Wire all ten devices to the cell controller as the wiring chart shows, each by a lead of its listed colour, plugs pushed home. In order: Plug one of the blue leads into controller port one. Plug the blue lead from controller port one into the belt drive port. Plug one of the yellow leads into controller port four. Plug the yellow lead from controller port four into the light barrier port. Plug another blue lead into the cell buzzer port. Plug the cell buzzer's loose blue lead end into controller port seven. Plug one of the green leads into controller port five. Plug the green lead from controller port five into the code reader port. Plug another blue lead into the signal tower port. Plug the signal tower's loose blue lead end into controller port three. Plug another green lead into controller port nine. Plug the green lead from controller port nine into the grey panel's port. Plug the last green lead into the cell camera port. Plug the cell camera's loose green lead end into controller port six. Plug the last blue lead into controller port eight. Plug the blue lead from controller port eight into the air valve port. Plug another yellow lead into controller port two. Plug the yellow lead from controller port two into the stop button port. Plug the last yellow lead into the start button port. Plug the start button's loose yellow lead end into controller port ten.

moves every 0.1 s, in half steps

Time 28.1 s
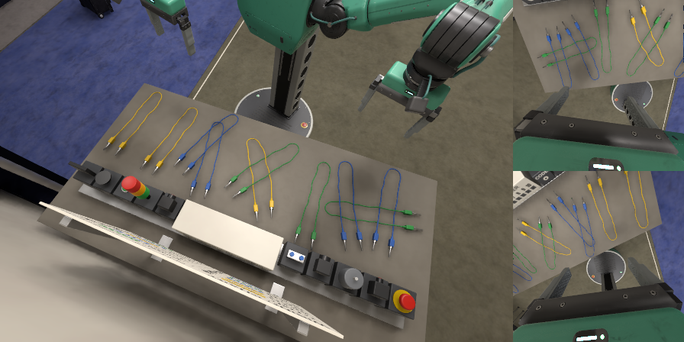C566 R444609393499600500422500563110e413569479 L576615334500600501422499563110e638574403

R499498504 L499498504
B503501503
B512505509
B523510518
B533515527
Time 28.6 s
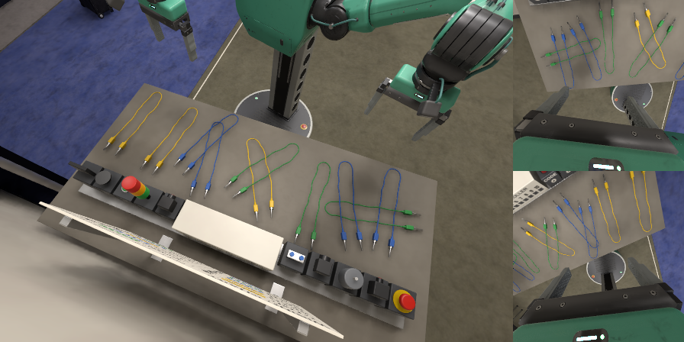C566 R447608383500600499420500560110e412569470 L580615330500600501420500559110e639574400

B542519534
L502500499 B549523539
B553525543
B553525544
B551524542
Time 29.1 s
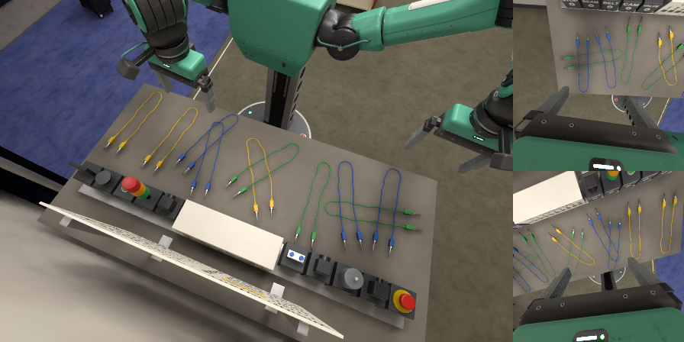C566 R461609341500600500412500547110e413569425 L601616308500600501411499547110e648574389

R500496508 B548523539
B543520535
B534515527
B524510520
B512505510
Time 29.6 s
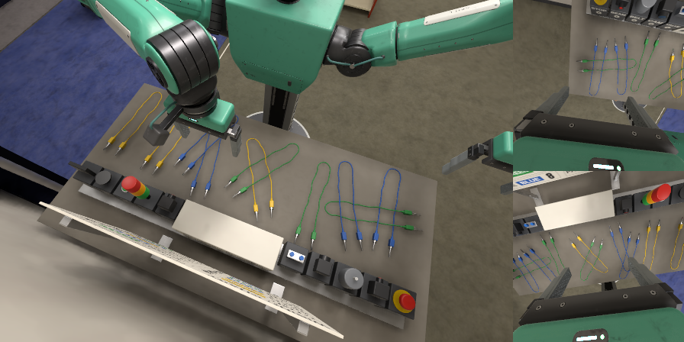C566 R474609314499600500407499537110e418569390 L617616297500600501407499537110e657574381

hold
hold
hold
hold
hold
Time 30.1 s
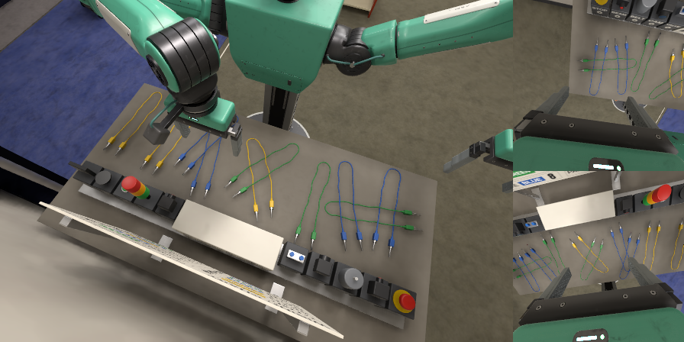C566 R474609315500600500407500537110e419569388 L617616297500600501407499537110e657574381

hold
hold
hold
hold
hold
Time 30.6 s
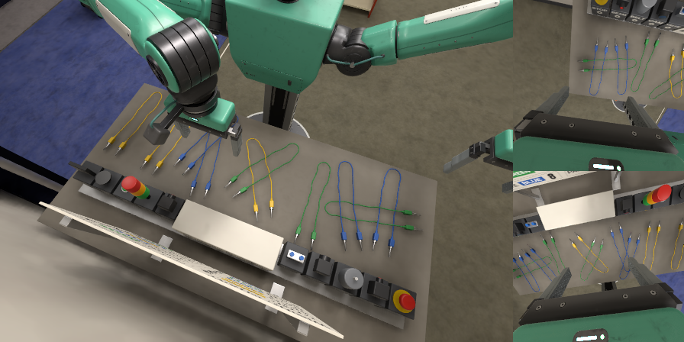C566 R474609315500600500407500537110e419569388 L617615297500600501407499537110e657574381

L501500502
L508506502500496500500
L520518504500490500500
L532534504498486499500e524536503
L543552503498482501500e533554502
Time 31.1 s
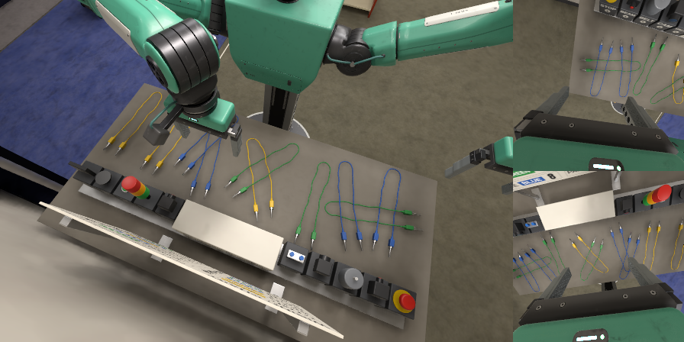C566 R474609315500600500407500537110e419569388 L623621297500600500404499529110e660578382

L548572500499476502500e535566500
L544586499500474500500e537578497
L532598497500474500500e534588492
L517610493498474499500e529596486
L500618487498476499500e522604475
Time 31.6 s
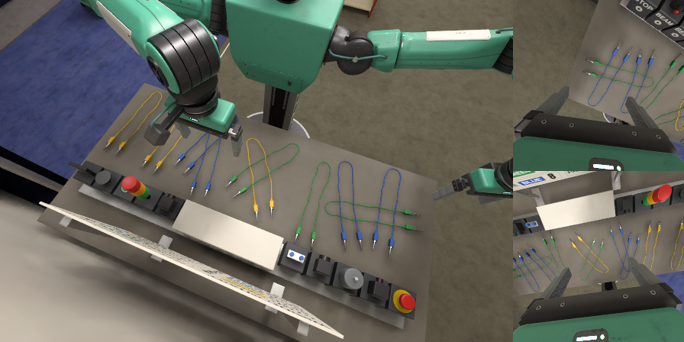C566 R474609315500600500407500537110e419570388 L631648295499600499400499506110e669600381

L476620482498480499500e513610464
L452616479496484499500e502614453
L427608473494488498500e489616442
Re504502495 L407592469490492497500e476606434
L393578467488494498500e465594429
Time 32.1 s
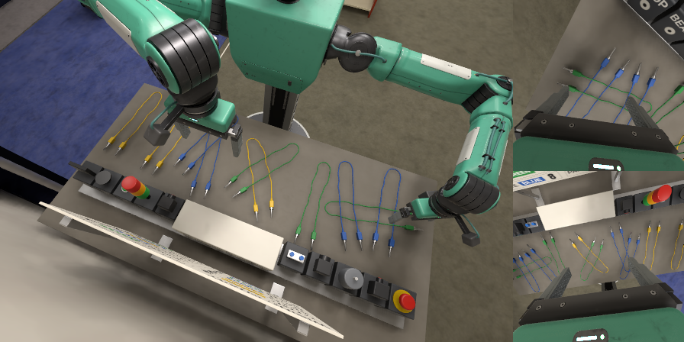C566 R474609315500600500407500537110e419570388 L614678288500600494400500493110e669629369

L383558466484498499500e457574428
L383544472484502497500e454560431
L388528478484504499500e451546435
L395516482484504499500e453536442
L410508487485502500500e457524449
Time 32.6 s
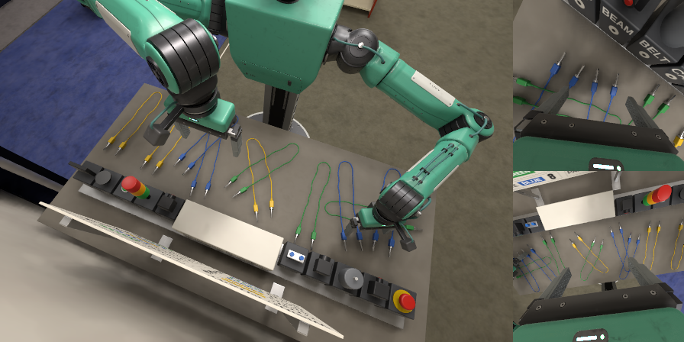C566 R474609315500600500407500537110e419569388 L584687281502598480400501495110e657644351

L430500491487502500500e462516459
L449498495489502501500e475510473
L471498498e486504485
L489498501
hold
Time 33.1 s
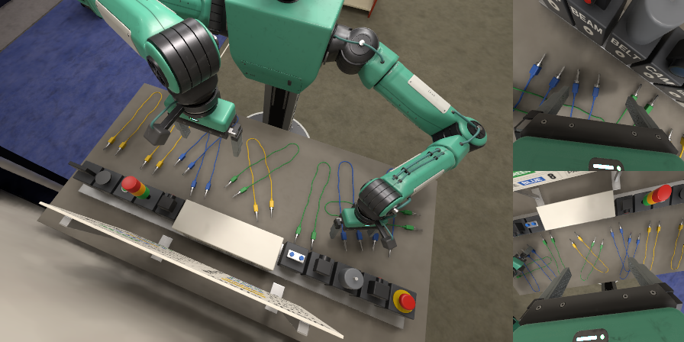C566 R474609315500600500407500537110e419569388 L574687279501597474400500496110e651646345

L499496502500502500500
hold
hold
L499498504
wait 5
L499496504
hold
L499496504
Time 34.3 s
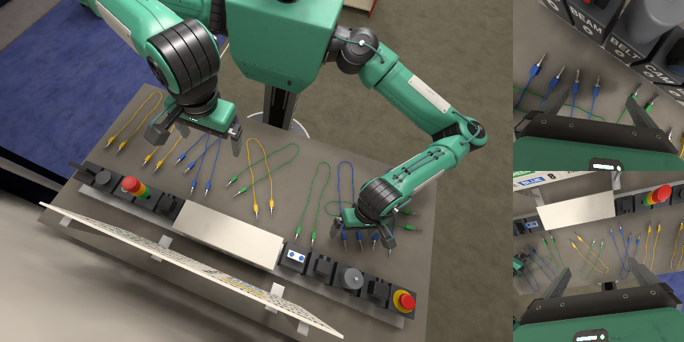C566 R474609315500600500407500537110e419569388 L574687279501597474400500497110e651646345

hold
hold
L499502502500500500460
L499508502500500500460
L501514502500500500460
L501520504498502499460
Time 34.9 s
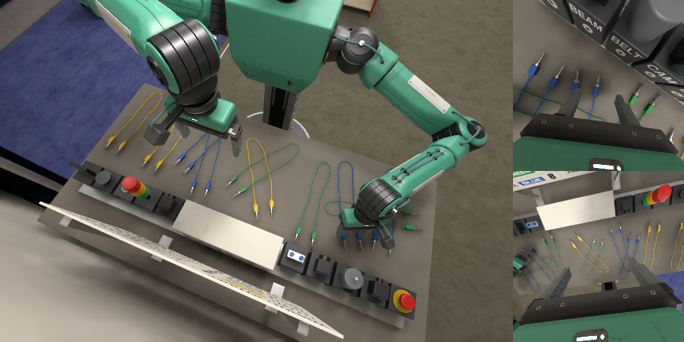C566 R474609315500600500407500537110e419569388 L574689279501597475400500497057e651646345

L500524506498504499470
L502528507500504500500
L502530507500504500500
L501532504
L499534504
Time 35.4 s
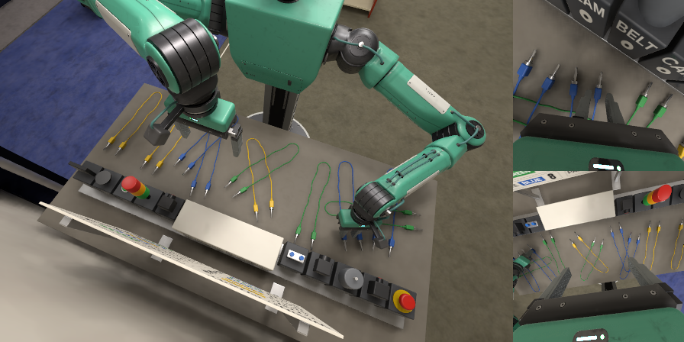C566 R474609315500600500407500537110e419569388 L575698280500597474400500500027e652648347

L499534504500502500500
L499524502
L499514502
L499504502
hold
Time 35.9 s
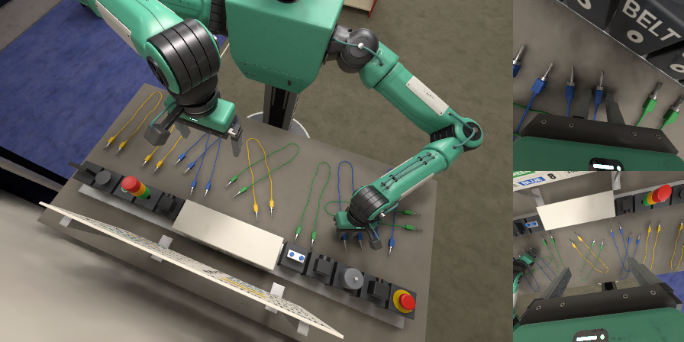C566 R474609315500600500407500537110e419569388 L575704280500597474400500501027e652649347

L499498502
hold
L499498502500500500472
hold
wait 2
L499494502
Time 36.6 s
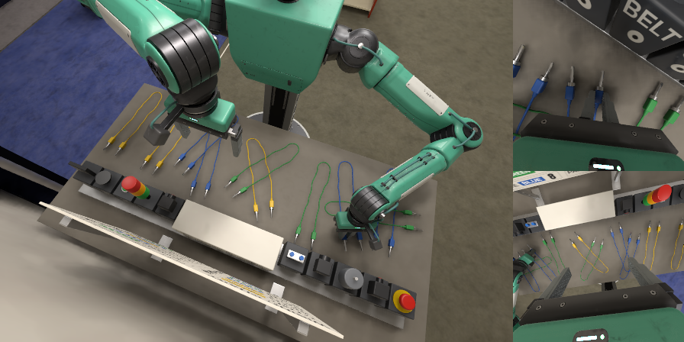C566 R474609315500600500407500537110e419569388 L575704280500597474400500501014e652649347

L499484502
L499470502
L499444504
L496420505
L488414507500502500500
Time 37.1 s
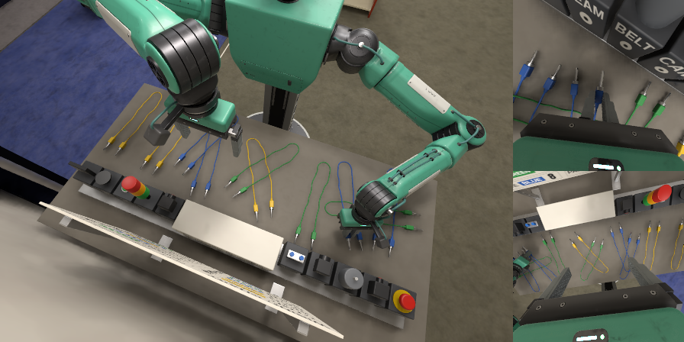C566 R474609315500600500407500537110e419569388 L575693280500597474400500501014e653647347

L474422511500504500500
L448446520500510500500
L425470527500514500500e460510460
L406490532500518500500e446516452
L398498533500520500500
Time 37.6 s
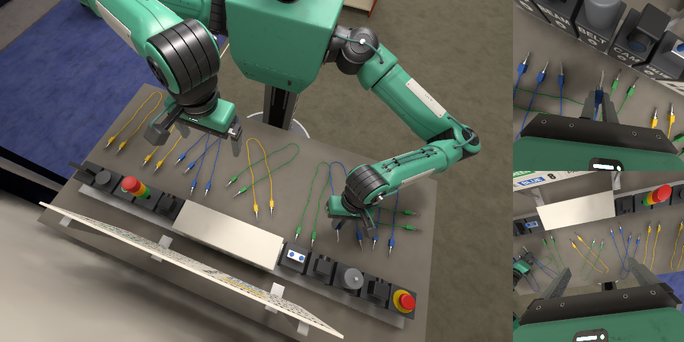C566 R474609315500600500407500537110e419569388 L560681286497597474401500511014e644647338

L393502536500522500500
L393500536500522500500
L395502537500522500500
L400504532500520500500
L414514522500516500500
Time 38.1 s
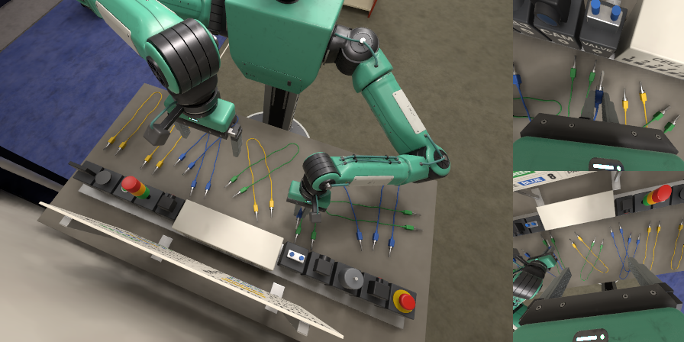C566 R474609315500600500407500537110e419569388 L531682295492597476405500530014e623654326

L429524507499512502500
L453534490499508502500e462514488
L473540479
L486532479
L493522488
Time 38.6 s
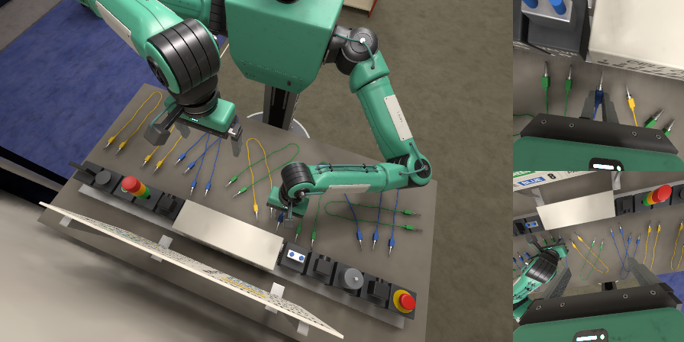C566 R474609315500600500407500537110e419569388 L520691292490597476407500536014e614659323

L497508495
hold
hold
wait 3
L500502500499502498500
L499504496
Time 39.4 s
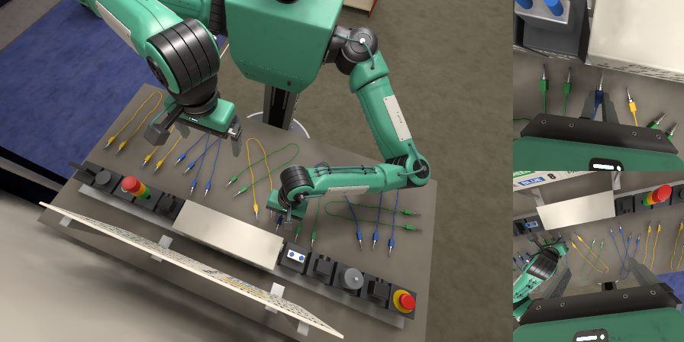C566 R474609315500600500407500537110e419569388 L519693291491597476407500537014e614659323

L498502493
L496500493
L493498489
L493496488
L496496493
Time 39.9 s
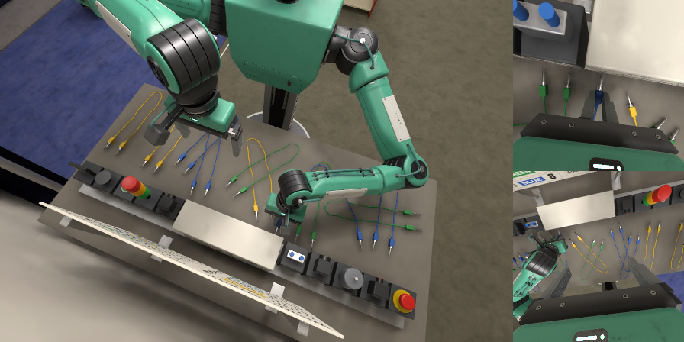C566 R474609315500600500407500537110e419569388 L519693288491597476407501537014e612659322

hold
hold
L499498502
hold
L495498494
L491498487
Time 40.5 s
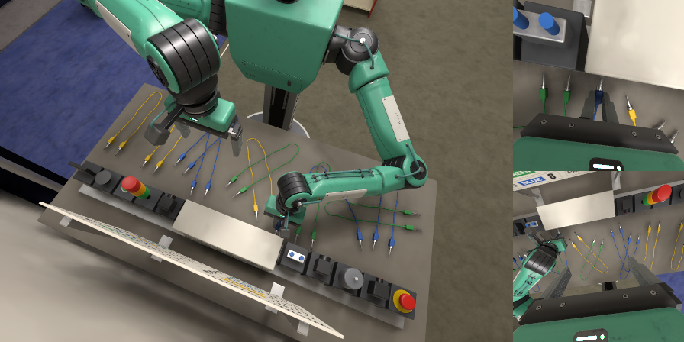C566 R474609315500600500407500537110e419569388 L518693286491597476407501537014e612659322

L491498483
L489498480
L491498481
L490498478
L487498473
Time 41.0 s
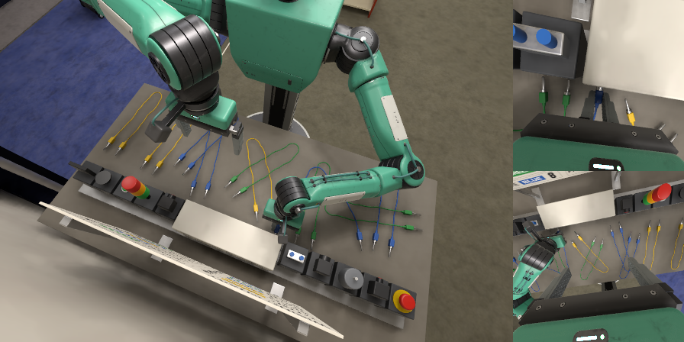C566 R475608316499600499407500537110e419569388 L517693284492597477407501537014e609659321

L487498469
L490498478
L492498485
L495498490
L497498497
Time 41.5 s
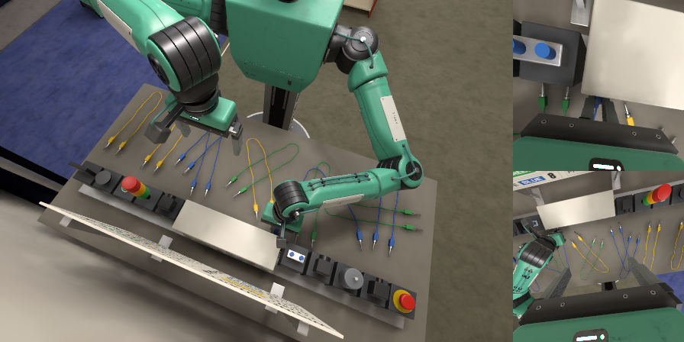C566 R474608315499600500407500537110e419570388 L516693282492597477407501537014e607659320

L499498498
hold
hold
L499498502500500500500
hold
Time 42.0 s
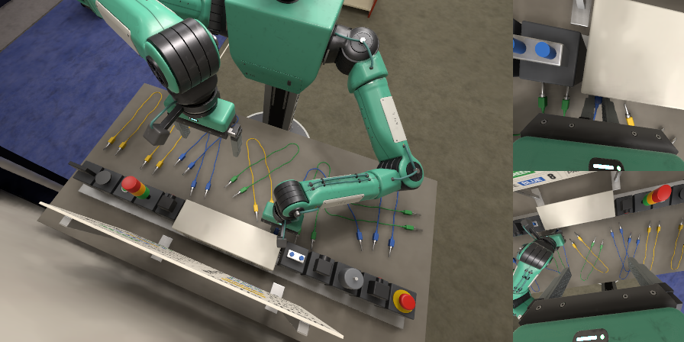C566 R474609315500600500407500537110e419569388 L516693282492597477407501537014e608659320

hold
hold
L499498502500500500510
L499498502500500500507
hold
hold
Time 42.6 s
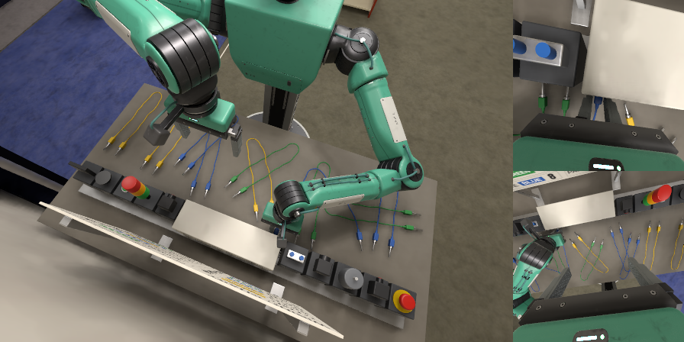C566 R474609315500600500407500537110e419569388 L516693281492597477407501537021e608659321

L499496504
L499490504498500501500
L499480502
L501464504
L503448509
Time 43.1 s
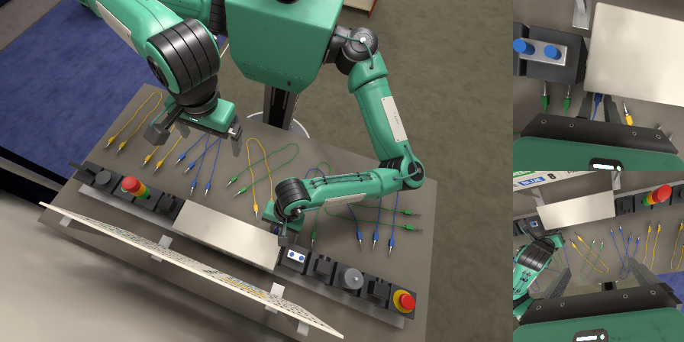C566 R474609315500600500407500537110e419569388 L516690282491597476407500537021e608658320

L519444512500498500500
L541450510500494500500
L576468505500488500500
L607484499500482500500
L626498497500478500500
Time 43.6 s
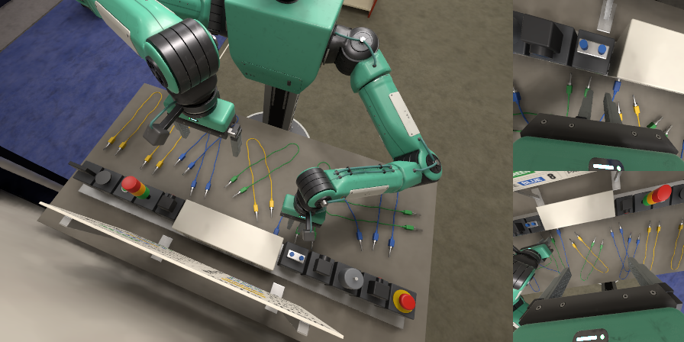C566 R474609315500600500407500537110e419569388 L532679283493597475404500529021e621653324

L635504496500476500500e604480557
L638504494500474500500e604472563
L635504496500476500500
L635506496501476498500
L630506494501476498500
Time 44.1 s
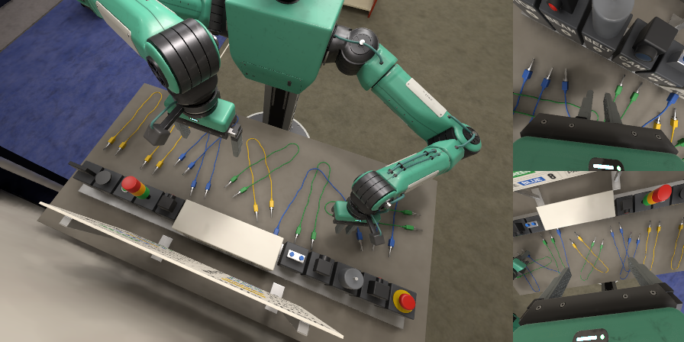C566 R474609315500600500407500537110e419570388 L569681281498597474400500507021e649646342

L606514495500480500500
L580522497500486500500
L546524501498492499500
L516520501
L501510502
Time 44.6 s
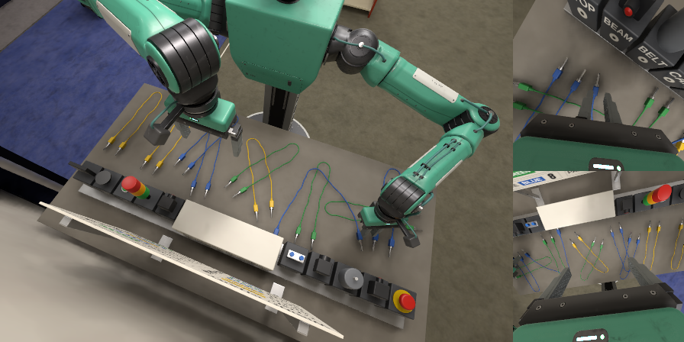C566 R474609315500600500407500537110e419570388 L588687279501596474400500495021e659641353

L499502502501500498500
hold
hold
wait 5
L498496501
hold
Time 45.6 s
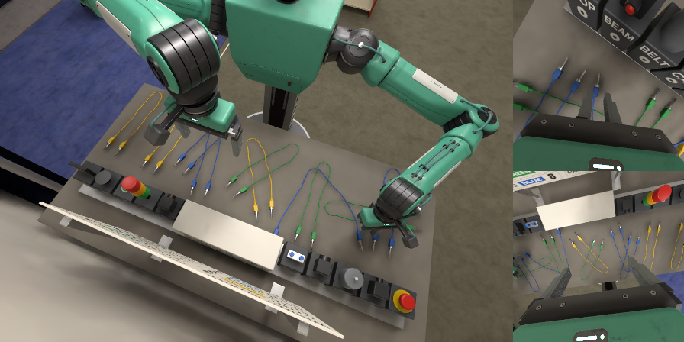C566 R474609315500600500407500537110e419570388 L588687279502597474400501495021e659641353

hold
hold
L500510506500500500507
L500524506501502502500
L502542507499506502500
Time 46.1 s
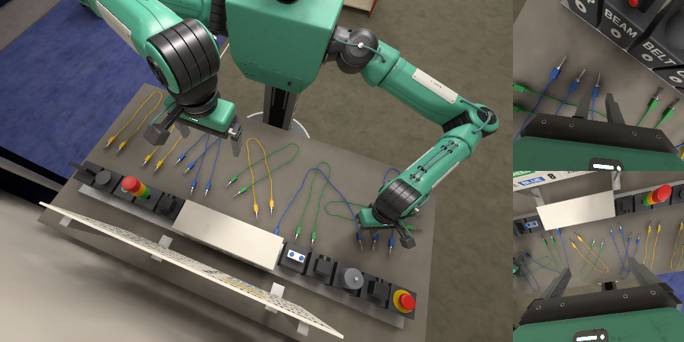C566 R474609315500600500407500537110e419570388 L588691280501597475400500496028e659642353

L504552507500506500500
L502554507500504500500
L499546504500504500500
L499530502
L499514502
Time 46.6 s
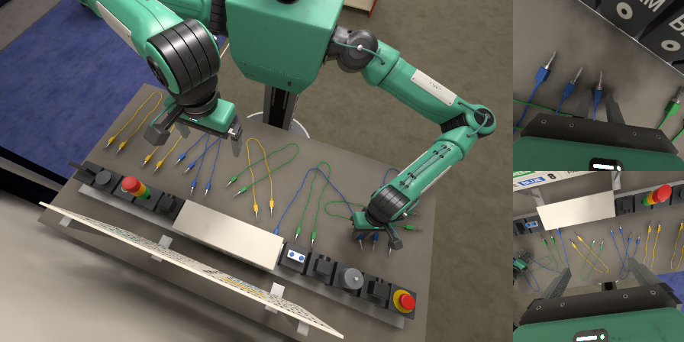C566 R474609315500600500407500537110e419570388 L588703280500597475400500500028e660644355

L499504502
hold
hold
L499498502500500500472
hold
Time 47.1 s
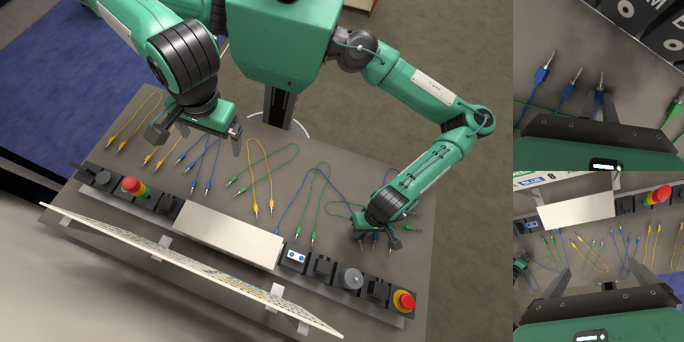C566 R474609315500600500407500537110e419570388 L588704280500597475400500500014e660644355

hold
hold
L499494504
L499482504498500499500
L499466502
L499436502
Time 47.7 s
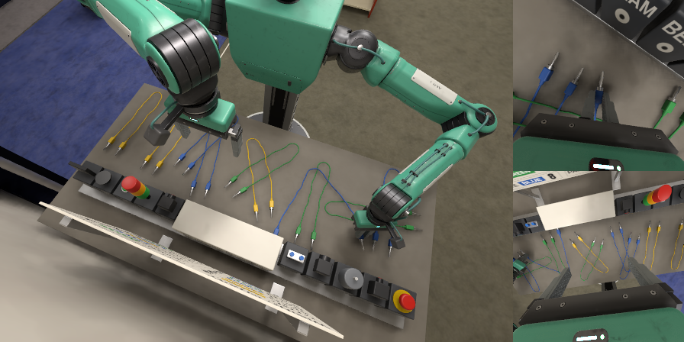C566 R474609315500600500407500537110e419570388 L588699280500597474400500500014e660643355

L495414503500502500500e500478494
L482414499500516500500e492486485
L464432493500530500500
L446470484500542500500
L441506474500546500500
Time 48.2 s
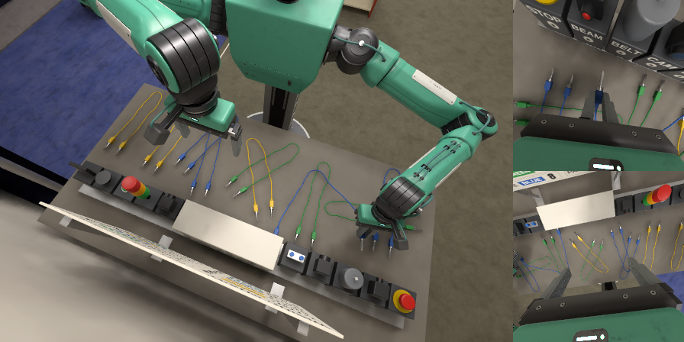C566 R474609315500600500407500537110e419570388 L580684278493597475403500524014e657642351

L449534468500534500500
L466544469498518499500
L482536476498508499500
L490522486
L495510494
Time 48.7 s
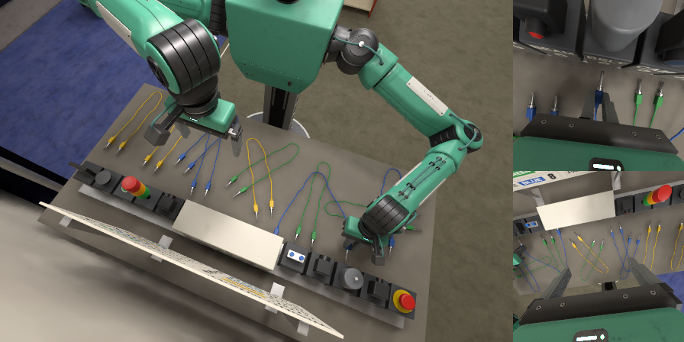C566 R474609315500600500407500537110e419569388 L573693271490597476407500537014e650648344

hold
hold
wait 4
L498496499
L497498495
L497498491
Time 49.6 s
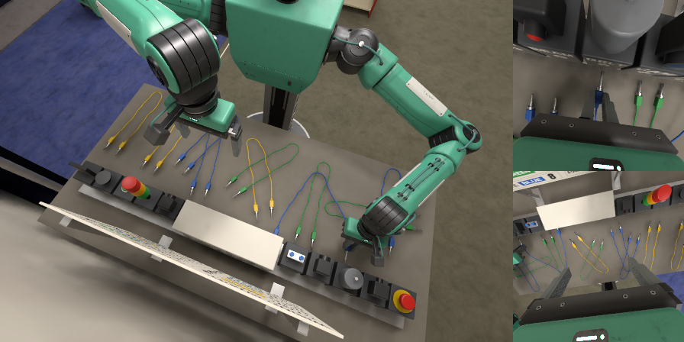C566 R474609315500600500407500537110e419569388 L573693270490597476407500537014e649649344

L493498488
L492496485
L492496485
hold
L498496499498500499500
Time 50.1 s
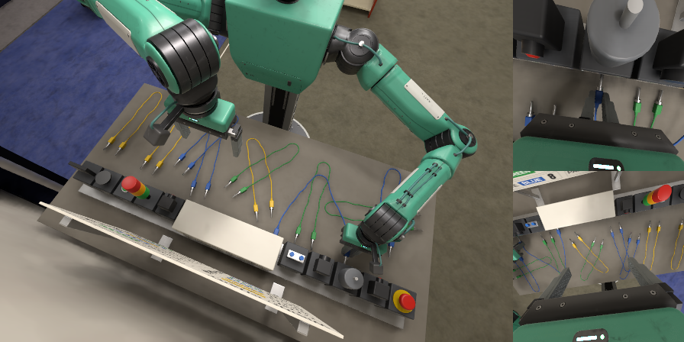C566 R474609315500600500407500537110e419569388 L571693266490597476407500537014e646650341

hold
hold
L497496495
L493496488
L491496483
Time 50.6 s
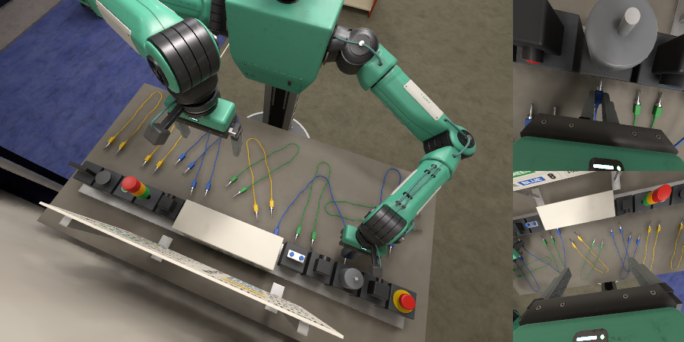C566 R474609315500600500407500537110e419569388 L571693264491597476407500537014e645650340

L489496480
L492496479
L490496478
L491498476
L492496479
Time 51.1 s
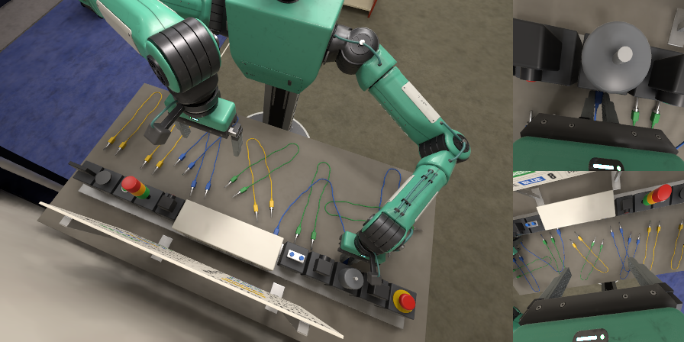C566 R474609315500600500407500537110e419570388 L569693261491597477407500537014e642651337

L494496486
hold
L495498490
L497498495
L499498498
